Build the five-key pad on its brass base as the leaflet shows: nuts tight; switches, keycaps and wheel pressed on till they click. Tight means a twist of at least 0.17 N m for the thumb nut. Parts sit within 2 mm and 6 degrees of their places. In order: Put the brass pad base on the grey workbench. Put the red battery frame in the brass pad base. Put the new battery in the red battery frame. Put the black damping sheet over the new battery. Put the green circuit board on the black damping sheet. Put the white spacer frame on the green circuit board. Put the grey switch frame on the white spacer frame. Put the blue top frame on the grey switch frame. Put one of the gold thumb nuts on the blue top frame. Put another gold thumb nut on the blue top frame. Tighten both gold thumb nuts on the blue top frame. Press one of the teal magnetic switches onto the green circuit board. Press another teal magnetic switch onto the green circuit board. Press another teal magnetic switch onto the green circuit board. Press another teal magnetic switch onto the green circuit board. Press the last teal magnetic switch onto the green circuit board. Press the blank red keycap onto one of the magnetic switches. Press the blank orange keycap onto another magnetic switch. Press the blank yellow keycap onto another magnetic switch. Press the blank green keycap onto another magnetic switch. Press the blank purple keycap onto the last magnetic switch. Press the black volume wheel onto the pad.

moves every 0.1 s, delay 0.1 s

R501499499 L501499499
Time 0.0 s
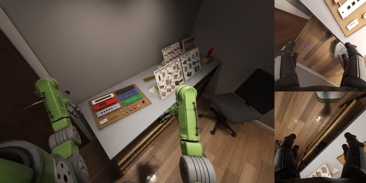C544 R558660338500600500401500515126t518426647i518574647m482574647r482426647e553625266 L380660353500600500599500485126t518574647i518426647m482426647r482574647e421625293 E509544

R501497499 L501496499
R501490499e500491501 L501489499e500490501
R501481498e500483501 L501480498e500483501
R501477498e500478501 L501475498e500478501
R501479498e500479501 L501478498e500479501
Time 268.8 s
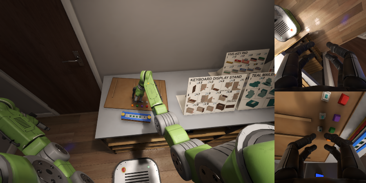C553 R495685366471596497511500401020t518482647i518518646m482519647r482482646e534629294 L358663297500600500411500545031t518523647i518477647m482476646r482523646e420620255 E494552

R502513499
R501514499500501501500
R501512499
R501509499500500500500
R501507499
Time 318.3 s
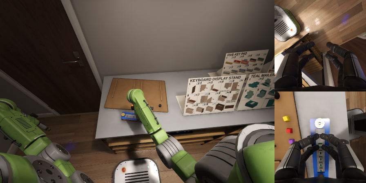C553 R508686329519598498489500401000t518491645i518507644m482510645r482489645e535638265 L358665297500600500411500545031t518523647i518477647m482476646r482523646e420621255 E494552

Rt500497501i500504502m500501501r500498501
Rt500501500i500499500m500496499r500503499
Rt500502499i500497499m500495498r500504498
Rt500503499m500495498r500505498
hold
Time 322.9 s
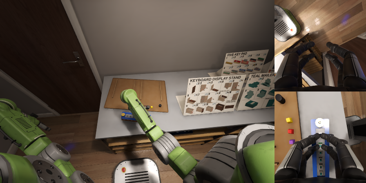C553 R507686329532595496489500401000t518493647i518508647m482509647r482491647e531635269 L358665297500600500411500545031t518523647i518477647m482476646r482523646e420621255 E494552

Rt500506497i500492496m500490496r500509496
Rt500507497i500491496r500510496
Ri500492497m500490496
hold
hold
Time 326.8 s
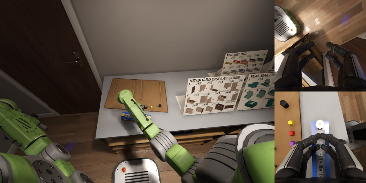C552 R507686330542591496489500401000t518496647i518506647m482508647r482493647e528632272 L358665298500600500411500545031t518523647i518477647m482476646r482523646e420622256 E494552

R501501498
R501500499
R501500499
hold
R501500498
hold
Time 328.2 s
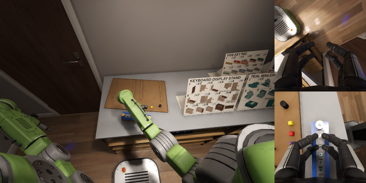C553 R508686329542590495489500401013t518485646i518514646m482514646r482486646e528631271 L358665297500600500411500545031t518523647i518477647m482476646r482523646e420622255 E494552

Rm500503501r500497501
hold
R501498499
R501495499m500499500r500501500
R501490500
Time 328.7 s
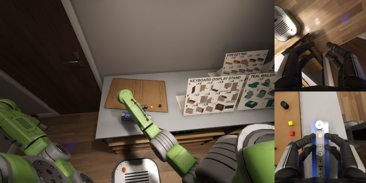C553 R508685329542590495489500401022t518481647i518519647m482520647r482480647e528631271 L358665297500600500411500545031t518523647i518477647m482476646r482523646e420622255 E494552

R501486499
R501490499
R501496499
hold
hold
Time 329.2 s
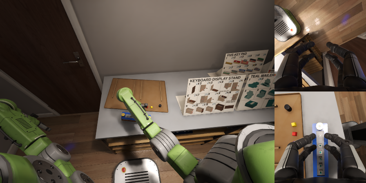C553 R508681329542590495489500401022t518481647i518519647m482519647r482481647e528628271 L358665297500600500411500545031t518523647i518477647m482476646r482523646e420622255 E494552

R501496500
R501493499
R501495499
hold
R501499499
hold
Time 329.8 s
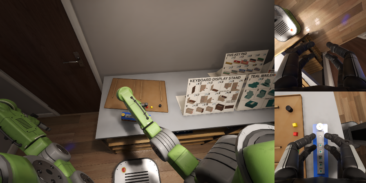C553 R508679329542590495489500401022t518481647i518519647m482519647r482481647e528627271 L358665297500600500411500545031t518523647i518477647m482476646r482523646e420622255 E494552

Ri500501500
Rt500492502i500508502m500508502r500492502
Rt500477505i500526505m500525505r500475505
Rt500460503i500541503m500544503r500459503
Rt500457499i500544498m500543499r500454498
Rt500468495i500533495m500533495r500466495
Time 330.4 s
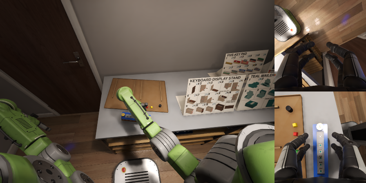C553 R508679329542590495489500401081t518452652i518548652m482549652r482452652e528627271 L358665297500600500411500545031t518523647i518477647m482476646r482523646e420622255 E494552

Rt500482495i500519495
Rt500492497
hold
Rt500499500
hold
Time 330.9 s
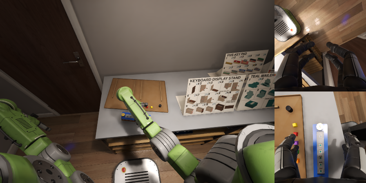C553 R508679329542590495489500401126t518426646i518574647m482573647r482426647e528627271 L358665297500600500411500545031t518523647i518477647m482476646r482523646e420622255 E494552

R504501504500502501500t500510500i500495500m500496500r500505500
R510504513500505501500t500513500i500489500m500490500r500510500
R517507525500509500500t500512500i500488500m500489500r500511500
R524511535501512500500t500508500i500489500m500490500r500510500
R527513539501513501500t500506500i500489500m500490500r500510500
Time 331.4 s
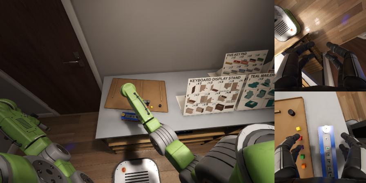C552 R513681337541591490479499402108t518439647i518562647m482563647r482437647e528628276 L358665298500600500411500545031t518523647i518477647m482476646r482523646e420622255 E494552

R527513539501513502500t500505500i500489500m500490500r500511500
R522513531502511502500t500505500i500489500m500490500r500510500
R514514519502507501500t500506500i500489499m500490500r500510500
R507512508t500507500i500489495m500489498r500511497
R503506502501501500500t500507500i500488490m500489494r500511494
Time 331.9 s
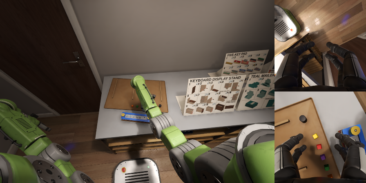C553 R523689352537591483461499408083t518448647i518546646m482549647r482451647e528629291 L358665297500600500411500545031t518523647i518477647m482476646r482523646e420622254 E494552

Rt500508499i500487485m500488488r500512488
Rt500508495i500489488m500488485r500512486
Rt500508492i500490493m500490489r500510489
Rt500509489i500490497m500490494r500510494
Rt500512488i500494499m500490498r500509498
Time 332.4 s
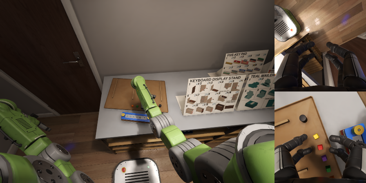C553 R523690353537591484460500408052t518460641i518528631m482530631r482470631e529630292 L358665297500600500411500545031t518523647i518477647m482476646r482523646e420622255 E494552

R501499499t500510492i500495500m500495500r500505500
Rt500508495i500496500m500495500r500505500
Rt500505498m500497500r500504500
Rt500505499m500497500
Rt500505500
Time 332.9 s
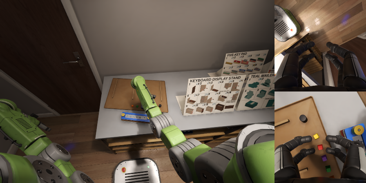C553 R523690353537591484460500408031t518474630i518521630m482521631r482479630e529630292 L358665297500600500411500545031t518523647i518477647m482476646r482523646e420622255 E494552

R501500499t500504500i500498499m500498499r500502499e500506500
R501505499t500501500i500500501m500499500r500500501e500508500
R501513499t500501500i500498500m500498500r500502500e500506501
R501514500t500505498i500492497m500491497r500508497
R501512499t500502500i500501500m500501500r500499500
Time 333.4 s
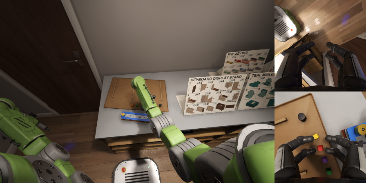C553 R523692353538591483460500408025t518478630i518519630m482519630r482481631e529630292 L358663297500600500411500545031t518523647i518477647m482476646r482523646e420620255 E494552

R501509499i500502501
R501507499m500505502r500495502
R501503499
R501501499
hold
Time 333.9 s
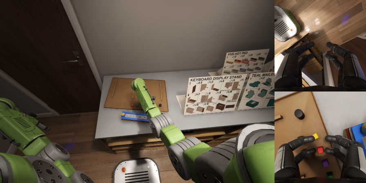C553 R523696354537591484460500408024t518480630i518520631m482519630r482481630e529631292 L358663297500600500411500545031t518523647i518477647m482476646r482523646e420621255 E494552

hold
R501500499t500502500i500499499m500500501r500501500
R501499499t500504499i500495498m500496499r500504499
Rt500506498i500491496m500492497r500508497
Rt500507497i500489495m500489495r500511495
Rt500499501i500502501m500502501r500498501
Ri500506503
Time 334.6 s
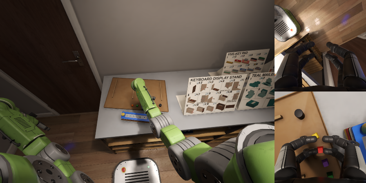C553 R523696353537591484460500408008t518487628i518511627m482514628r482486628e529631292 L358663297500600500411500545031t518523647i518477647m482476646r482523646e420620255 E494552

Rt500499503i500502504m500503503r500497503
Rt500504501i500497502m500501501r500499501
Rt500506500
Rt500506500i500495500
Ri500495500
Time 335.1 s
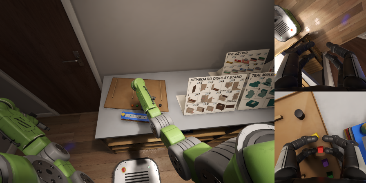C553 R523695353537591484460500408008t518488631i518512631m482517631r482483631e529631292 L358663297500600500411500545031t518523647i518477647m482476646r482523646e420621255 E494552

Rt500503500i500495500
Rt500503500i500495500
Rt500503500i500495500
Rt500503500
Rt500501500i500499499
Rt500501498i500496497m500496498r500504498
Rt500502497i500493495m500494497r500506497
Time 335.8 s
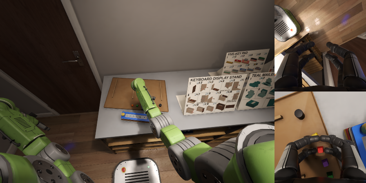C553 R523695353537591484460500408000t518493631i518506631m482517631r482483630e529631292 L358663297500600500411500545031t518523647i518477647m482476646r482523646e420621255 E494552

Rm500494498r500506498
Rt500503498i500494497
hold
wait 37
R501497499
R501493499
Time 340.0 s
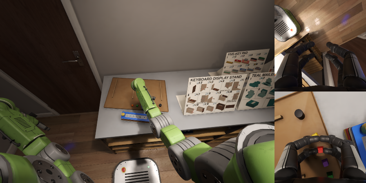C553 R523695353537591484460500408000t518493630i518505630m482514630r482486630e529631292 L358663297500600500411500545031t518523647i518477647m482476646r482523646e420621255 E494552

R501486499
R500480498
R494475494500498500500
R484473489500496500500
R469480481500494500500
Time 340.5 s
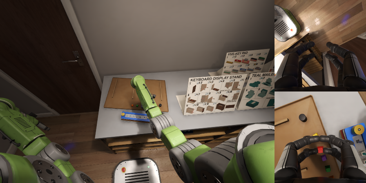C553 R522687352537591485461500408000t518493630i518505630m482514630r482486630e528629290 L358663297500600500411500545031t518523647i518477647m482476646r482523646e420620255 E494552

R456488474500492500500
R450493470499490500500
R450494470499490500500
R453495472499491500500
R459496475500492500500
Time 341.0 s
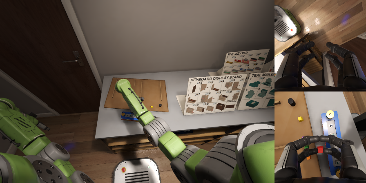C553 R499680340539591491476501403000t518493630i518505630m482514630r482486630e520626283 L358663297500600500411500545031t518523647i518477647m482476646r482523646e420620255 E494552

R471502482500494501500
R484508489499497501500
R494506495
hold
R501500499
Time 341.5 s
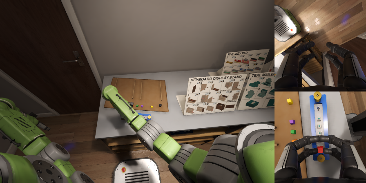C553 R485682332540591494485500401000t518493630i518505630m482514630r482486630e514626280 L358663297500600500411500545031t518523647i518477647m482476646r482523646e420621255 E494552

hold
hold
R501502499
R501505499500501500500
R502506499
R502505499e500500500
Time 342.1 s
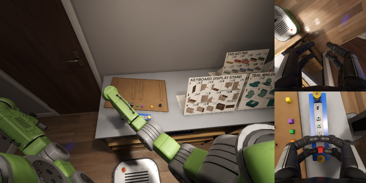C553 R485683331540591493485500401000t518493630i518505630m482514630r482486630e514627280 L358663297500600500411500545031t518523647i518477647m482476646r482523646e420621255 E494552

R502504499e500498500
R501502499e500497500 Le499500501
R501501499
R500500500
hold
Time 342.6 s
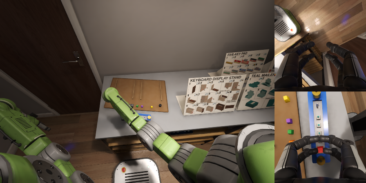C553 R485686331540591493484500401000t518493630i518505630m482514630r482486630e514627280 L358664297500600500411500545031t518523647i518477647m482476646r482523646e420621255 E494552

R500499499
R501500498
hold
hold
R501502499
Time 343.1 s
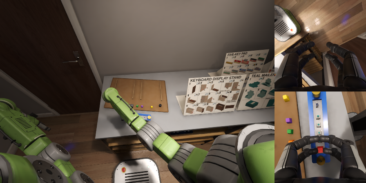C553 R485687331540591494484500401000t518493630i518505630m482514630r482486630e514628280 L358664297500600500411500545031t518523647i518477647m482476646r482523646e420621255 E494552

R501504499
R501506499
hold
hold
hold
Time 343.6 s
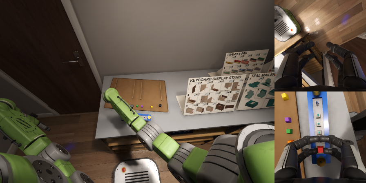C553 R485688332540592494484500401000t518493630i518505630m482514630r482486629e514628280 L358664297500600500411500545031t518523647i518477647m482476646r482523646e420621255 E494552

R502500499
R502498499
hold
hold
hold
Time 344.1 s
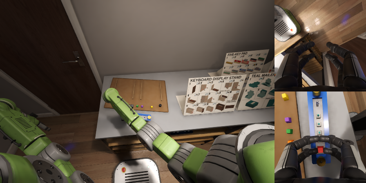C553 R485688331540591494484500401000t518493630i518505630m482515630r482486630e514628280 L358664297500600500411500545031t518523647i518477647m482476646r482523646e420621255 E494552

hold
Rt500501499i500497498r500503499
Rt500496500i500504500m500500499r500499500
Rt500490500i500512500m500504500r500496500
Rt500489502i500514501m500505501r500495501
R501499499t500492501i500512501m500505501r500495501
Rt500496500
Rm500501500
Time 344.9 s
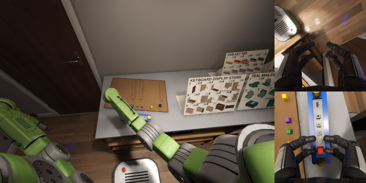C553 R485688331540591494484500401019t518482631i518517631m482519630r482482630e514628280 L358664297500600500411500545031t518523647i518477647m482476646r482523646e420621255 E494552

hold
hold
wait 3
R501493500501501500500
R502482502
R507481514500505500500
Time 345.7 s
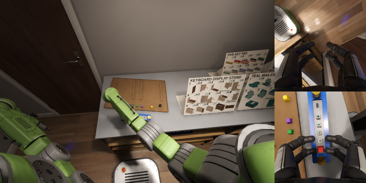C553 R485686332540591494484501401023t518480630i518520631m482520631r482480631e514628280 L358664297500600500411500545031t518523647i518477647m482476646r482523646e420621255 E494552

R513492533500511500500
R516503545499514500500e494483540
R517509547500515500500e495481543
R514512538501513500500
R509514522501508501500
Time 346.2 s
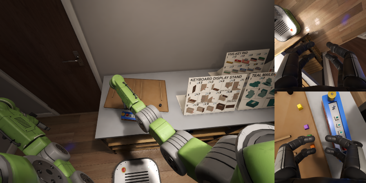C553 R492683351538591484463500407023t518480630i518520631m482520631r482480631e512617295 L358663297500600500411500545031t518523647i518477647m482476646r482523646e420620255 E494552

R504511509
R502506502
hold
R501499499501500500500
hold
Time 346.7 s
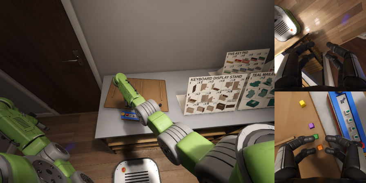C553 R493687355537591483458500409023t518480630i518520631m482520631r482480631e511616302 L358662297500600500411500545031t518523647i518477647m482476646r482523646e420620255 E494552

hold
R501507500
R502514500
R502514499
R501511499
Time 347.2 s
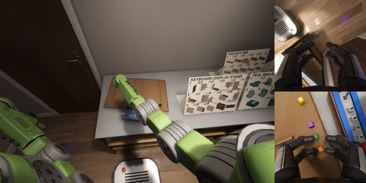C553 R494691355537591483458500409023t518480630i518520631m482520631r482480631e511617302 L358662297500600500411500545031t518523647i518477647m482476646r482523646e420620255 E494552

R501508499501499501500
R501506498
R501503499
R501501498500500500500
hold
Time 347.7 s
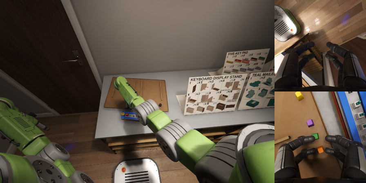C553 R493695356537592484459500409023t518480630i518520631m482519630r482481630e511617303 L358662297500600500411500545031t518523647i518477647m482476646r482523646e420620255 E494552

hold
R502500499t500502500i500498499m500499500r500501500
Rt500503499i500496498m500497499r500503499
R502499498t500504498i500494497m500495498r500505498
hold
Rt500499501i500501501m500500501r500499501
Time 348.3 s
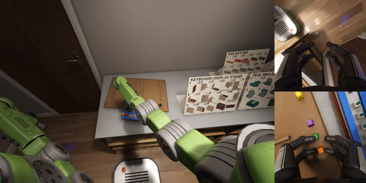C553 R494695356537592484459500409018t518483630i518517629m482518629r482483629e511617303 L358662297500600500411500545031t518523647i518477647m482476646r482523646e420620255 E494552

Ri500503502m500502503
Rm500503503
Rm500503502
Rt500506500i500495500m500495500r500504500
Ri500495500
